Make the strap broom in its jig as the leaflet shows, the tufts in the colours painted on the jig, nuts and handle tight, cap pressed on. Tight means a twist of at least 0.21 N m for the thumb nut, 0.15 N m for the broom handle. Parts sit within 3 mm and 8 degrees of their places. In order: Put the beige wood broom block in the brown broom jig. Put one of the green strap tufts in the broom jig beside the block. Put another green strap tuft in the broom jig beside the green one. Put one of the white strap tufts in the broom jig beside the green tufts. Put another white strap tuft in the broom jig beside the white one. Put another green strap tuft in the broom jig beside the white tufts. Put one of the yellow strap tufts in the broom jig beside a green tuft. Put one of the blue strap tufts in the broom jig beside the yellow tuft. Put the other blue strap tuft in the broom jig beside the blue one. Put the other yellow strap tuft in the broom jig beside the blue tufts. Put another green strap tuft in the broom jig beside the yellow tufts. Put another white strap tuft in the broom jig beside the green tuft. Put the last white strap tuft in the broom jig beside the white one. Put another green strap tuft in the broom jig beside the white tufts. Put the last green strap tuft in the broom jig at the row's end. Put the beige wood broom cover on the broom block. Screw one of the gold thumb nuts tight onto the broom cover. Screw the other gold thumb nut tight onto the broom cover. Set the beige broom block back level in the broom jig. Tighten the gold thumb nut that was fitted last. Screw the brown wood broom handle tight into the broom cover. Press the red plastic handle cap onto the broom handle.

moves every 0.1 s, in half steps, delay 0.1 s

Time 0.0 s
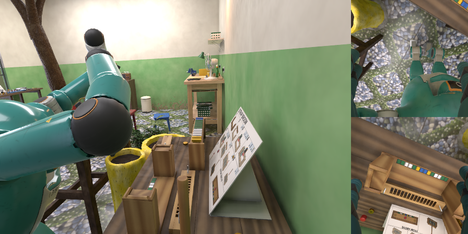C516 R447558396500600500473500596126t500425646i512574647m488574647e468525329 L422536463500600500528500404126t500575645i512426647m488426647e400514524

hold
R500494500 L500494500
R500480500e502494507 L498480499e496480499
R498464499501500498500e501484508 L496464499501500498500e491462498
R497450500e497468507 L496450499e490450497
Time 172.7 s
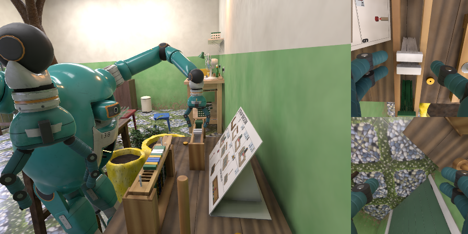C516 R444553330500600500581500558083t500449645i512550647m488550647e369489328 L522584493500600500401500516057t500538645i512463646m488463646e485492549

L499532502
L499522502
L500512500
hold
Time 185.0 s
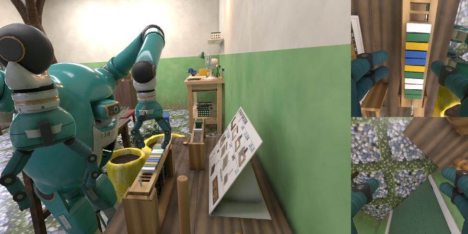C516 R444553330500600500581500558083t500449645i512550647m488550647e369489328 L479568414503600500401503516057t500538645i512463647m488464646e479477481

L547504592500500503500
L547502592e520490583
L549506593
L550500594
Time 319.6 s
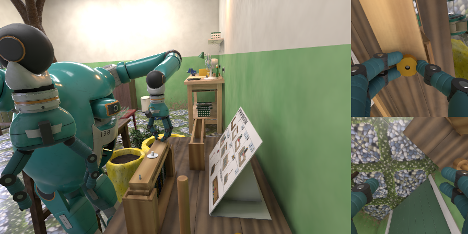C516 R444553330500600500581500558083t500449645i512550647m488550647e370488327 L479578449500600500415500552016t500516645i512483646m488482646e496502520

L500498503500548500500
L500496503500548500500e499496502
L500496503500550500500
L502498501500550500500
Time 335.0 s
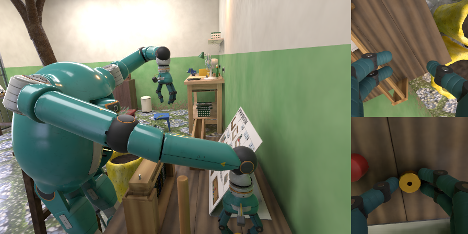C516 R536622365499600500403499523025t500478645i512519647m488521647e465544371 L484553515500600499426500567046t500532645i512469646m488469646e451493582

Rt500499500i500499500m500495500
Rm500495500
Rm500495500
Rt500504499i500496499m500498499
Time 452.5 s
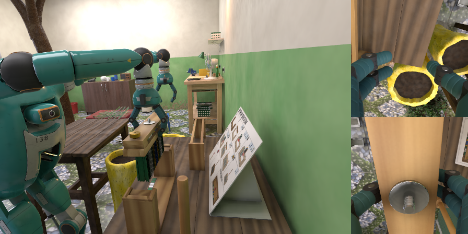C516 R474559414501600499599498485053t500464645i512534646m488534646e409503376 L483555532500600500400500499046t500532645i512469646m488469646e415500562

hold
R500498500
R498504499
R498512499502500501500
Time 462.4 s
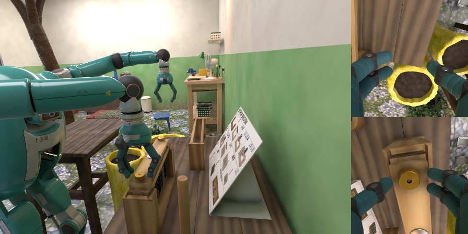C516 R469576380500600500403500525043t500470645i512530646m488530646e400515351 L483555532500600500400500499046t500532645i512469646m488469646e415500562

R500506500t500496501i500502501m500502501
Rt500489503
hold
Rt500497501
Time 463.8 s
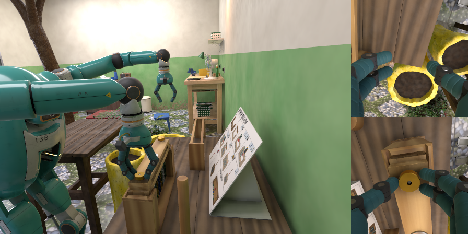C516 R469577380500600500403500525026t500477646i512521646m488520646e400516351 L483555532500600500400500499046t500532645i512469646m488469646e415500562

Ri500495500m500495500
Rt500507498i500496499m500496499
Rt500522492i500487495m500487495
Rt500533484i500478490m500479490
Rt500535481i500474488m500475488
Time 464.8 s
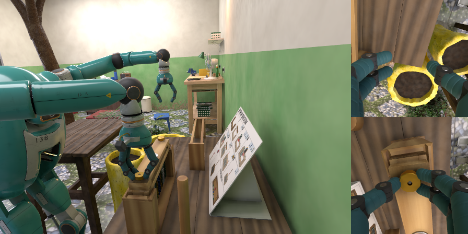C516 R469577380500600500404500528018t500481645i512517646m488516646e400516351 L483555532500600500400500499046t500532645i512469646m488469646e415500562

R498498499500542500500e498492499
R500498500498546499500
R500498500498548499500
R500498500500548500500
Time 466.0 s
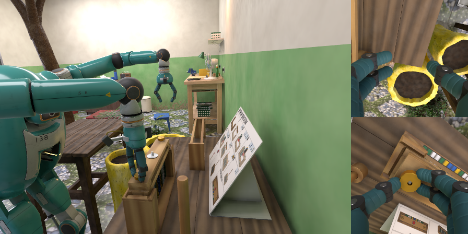C516 R469577379500600500456500590018t500481645i512517646m488516646e400515351 L483555532500600500400500499046t500532645i512469646m488469646e415499562

hold
R502498501500508500500
R502500501500520500500
R500498500500534500500
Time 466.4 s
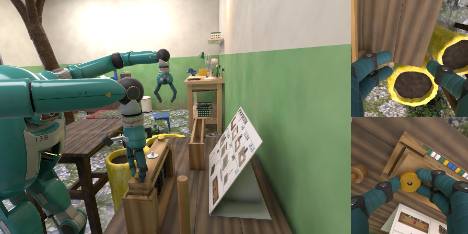C516 R469577379500600500461500592018t500481645i512517646m488516646e400515351 L483555532500600500400500499046t500532645i512469646m488469646e415499562

R499498502500542500500
R500500500500546500500
R500500500500546500500
R500500500498548499500
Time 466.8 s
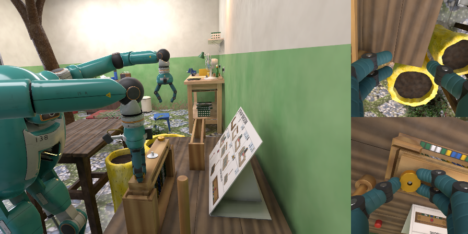C516 R469577379500600500491500600018t500481645i512517646m488516646e400515351 L483555532500600500400500499046t500532645i512469646m488469646e415499562

R500500500498548499500e502492501
R500500500500546500500
R500500500500544500500
R503500500500538500500
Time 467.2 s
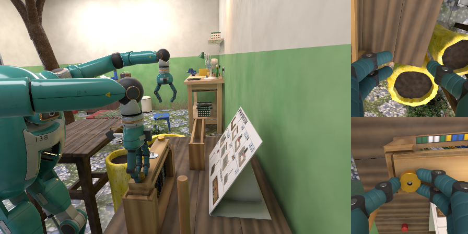C516 R469577379500600500525500597018t500481645i512517646m488516646e399514351 L483555532500600500400500499046t500532645i512469646m488469646e415499562

R503500500500528500500
R502500501500514500500
R500500500
hold
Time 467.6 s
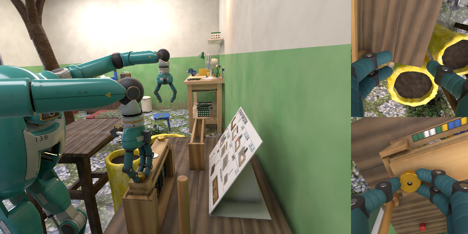C516 R469577379500600500541500591018t500481645i512517646m488516646e400514351 L483555532500600500400500499046t500532645i512469646m488469646e415499562

hold
R500500500500510500500
R500498500500522500500
R500498500500534500500
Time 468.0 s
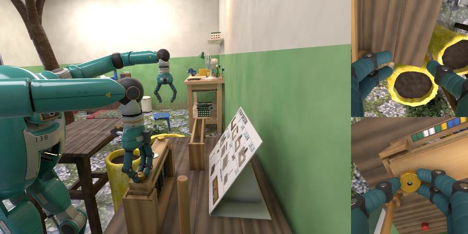C516 R469577379501600500546500589018t500481645i512517646m488516646e399514351 L483555532500600500400500499046t500532645i512469646m488469646e415499562

R500500500500542500500
R500500500500546500500e502492501
R500500500500546500500
R502500501500546500500
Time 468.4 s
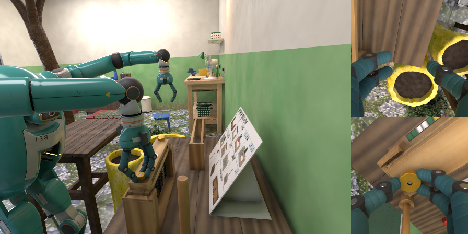C516 R469577379501600500573500568018t500481645i512517646m488516646e400514351 L483555532500600500400500499046t500532645i512469646m488469646e415499562

R502500501500548500500
R499500502500548500500
R499498502500544500500
R500498500500536500500t500533483i500474487
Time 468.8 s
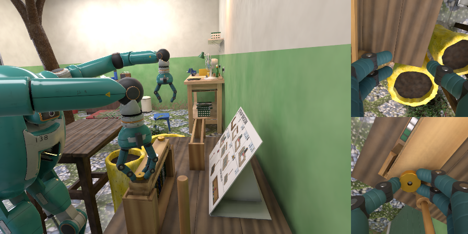C516 R469577379500600500592500539018t500481645i512517646m488516646e400514351 L483555532500600500400500499046t500532645i512469646m488469646e415499562

R500498500500526500500
R499498502500514500500
hold
hold
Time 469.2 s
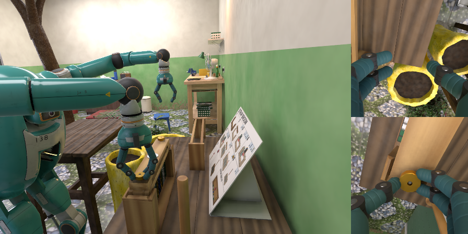C516 R469577379500600500596500527018t500481645i512517646m488516646e399514351 L483555532500600500400500499046t500532645i512469646m488469646e415499562

hold
hold
R502498501
hold
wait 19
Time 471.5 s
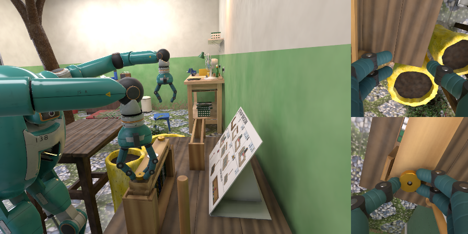C516 R469577379500600500596500528018t500480645i512516646m488516646e400514351 L483555532500600500400500499046t500532645i512469646m488469646e415499562

hold
hold
hold
hold
hold
hold
hold
hold
hold
Ri500473487m500473486
hold
hold
hold
hold
hold
hold
hold
hold
hold
hold
hold
hold
hold
hold
hold
hold
hold
hold
hold
hold
hold
hold
hold
hold
hold
hold
hold
hold
hold
hold
hold
hold
hold
hold
hold
hold
hold
Rt500532484
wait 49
R500498500500510500500
R500498500500520500500
R500498500500530500500
R500498500500536500500e500492500
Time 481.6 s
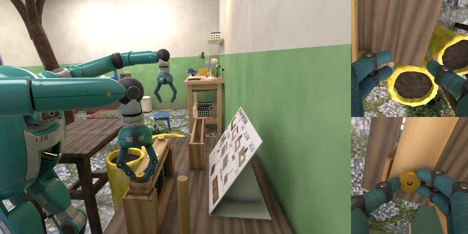C516 R469577379500600500598500518018t500480645i512516646m488516646e400514351 L483555532500600500400500499046t500532645i512469646m488469646e415499562

R500498500500540500500
R500498500500542500500
R500498500500540500500
R500498500500538500500
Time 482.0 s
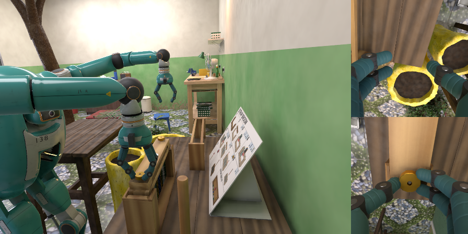C516 R469577379500600500600500492018t500480645i512516646m488516646e400513351 L483555532500600500400500499046t500532645i512469646m488469646e415500562

R500498500500532500500
R500498500500524500500
R500498500500514500500
hold
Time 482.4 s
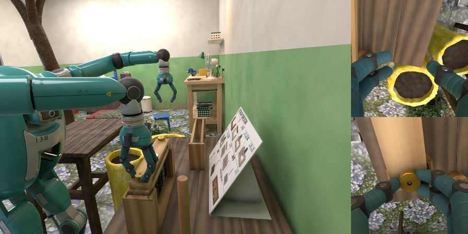C516 R469577379500600500595500469018t500480645i512516646m488516646e400513351 L483555532500600500400500499046t500532645i512469646m488469646e415500562

hold
R500498500500508500500
R500498500500518500500
R500498500500530500500e500492500
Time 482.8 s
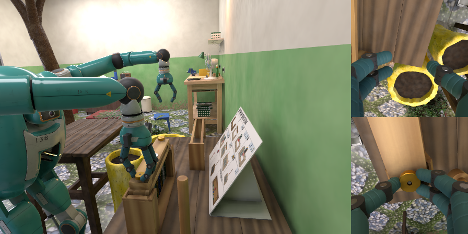C516 R469577379500600500593500463018t500480645i512516646m488516646e400513352 L483555532500600500400500499046t500532645i512469646m488469646e415500562

R500498500500538500500
R500498500500542500500
R500498500500542500500
R500498500500542500500
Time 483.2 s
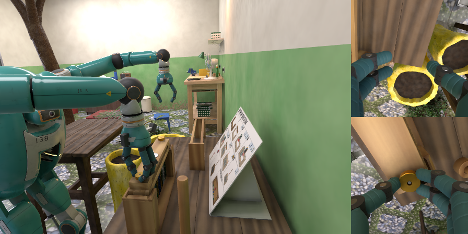C516 R469577379500600500582500443018t500480645i512516646m488516646e400512352 L483555532500600500400500499046t500532645i512469646m488469646e415500562

R498498499500540500500
R500498500500532500500
R500498500500524500500
R500498500500514500500
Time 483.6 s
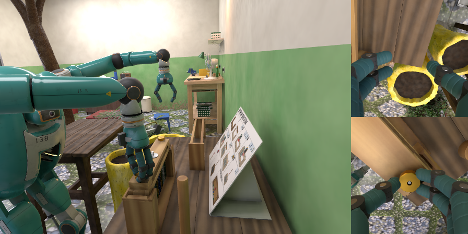C516 R469577379500600500562500421018t500480645i512516646m488516646e400512351 L483555532500600500400500499046t500532645i512469646m488469646e415500562

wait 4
R501498498
hold
hold
R501498498498508499500
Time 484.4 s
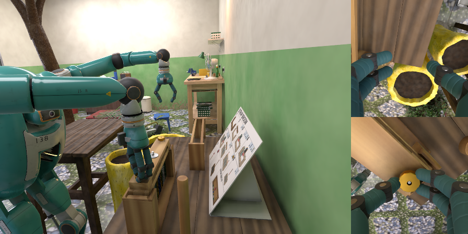C516 R469577379500600500559500420018t500480645i512516646m488516646e400512351 L483555532500600500400500499046t500532645i512469646m488469646e415500562

R498498499498514499500
R500498497500520500500e497492500
R501498498500524500500
R501498498500522500500
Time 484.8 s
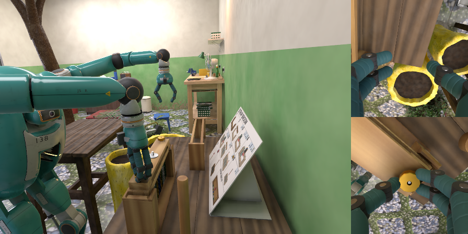C516 R469577379500600500554500416018t500480645i512516646m488516646e400512351 L483555532500600500400500499046t500532645i512469646m488469646e415500562

R500498497500516500500
R500498497500510500500
hold
hold
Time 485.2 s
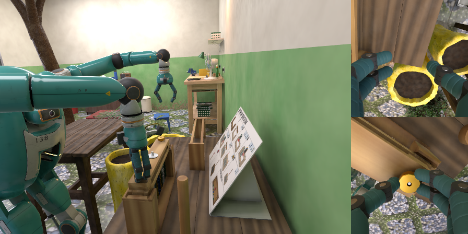C516 R469577379500600500545500411018t500479645i512514646m488516646e400511352 L483555532500600500400500499046t500532645i512469646m488469646e415500562

Rt500526489i500482491m500478490
Rt500509497i500494497m500492497
Rt500499500i500501500m500501500
Rt500498500i500502500m500502500
Rt500497500i500503500m500503500
Rt500497500i500504500m500504500
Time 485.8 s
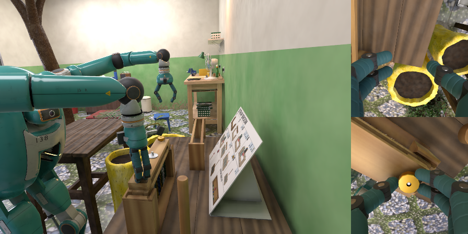C516 R469577379500600500544500410024t500476646i512516646m488518646e400511351 L483555532500600500400500499046t500532645i512469646m488469646e415500562

Rt500490499i500515500m500512500
Rt500490499i500515500
Rt500495499i500511500
Rt500499500
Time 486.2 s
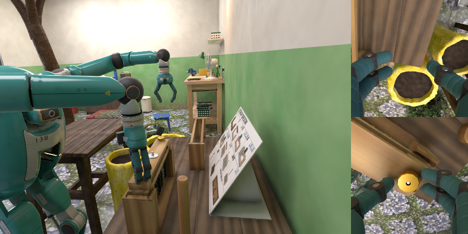C516 R469577379500600500544500410044t500467645i512529646m488528646e400511351 L483555532500600500400500499046t500532645i512469646m488469646e415500562

hold
hold
Rt500501500
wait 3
R500492500
R500482500
R501470498
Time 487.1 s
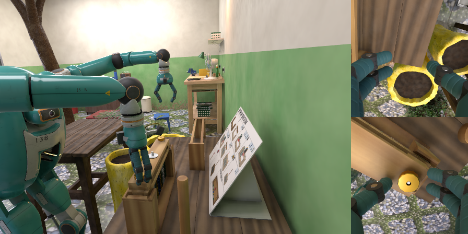C516 R469576379500600500544500410046t500468645i512531646m488531646e400510351 L483555532500600500400500499046t500532645i512469646m488469646e415500562

R503462497
R503450493500492500500
R504438485500482500500
R503432480500476500500
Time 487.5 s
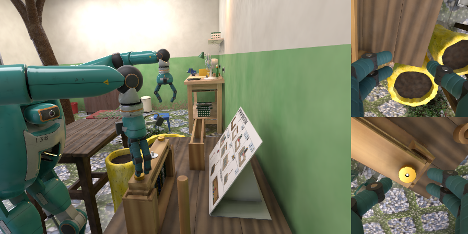C516 R469567378500600500547500412046t500468645i512531646m488531646e399506352 L483555532500600500400500499046t500532645i512469646m488469646e415500562

R504430475500472500500
R507436469500466500500e496470505
R506448464500458500500
R506462464500448500500
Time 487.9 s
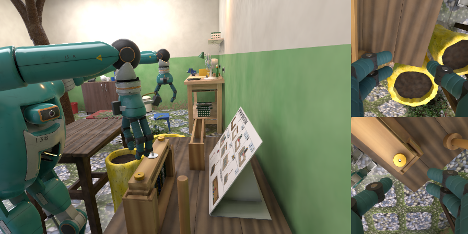C516 R470553372500600500566500425046t500468645i512531646m488531646e398501352 L483555532500600500400500499046t500532645i512469646m488469646e415500562

R506470467500442500500
R508478465499438502500
R509480463498436499500
R507480462498436499500
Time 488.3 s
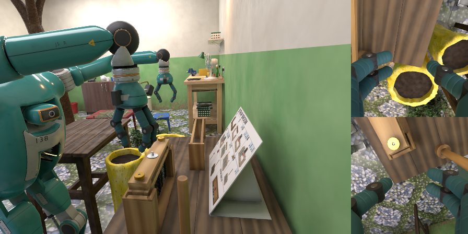C516 R471547365500600500589500455046t500468645i512531646m488531646e399500353 L483555532500600500400500499046t500532645i512469646m488469646e415500562

R506482461500438500500e503490512
R506482467500442500500
R505484471498448499500
R502494478499462502500
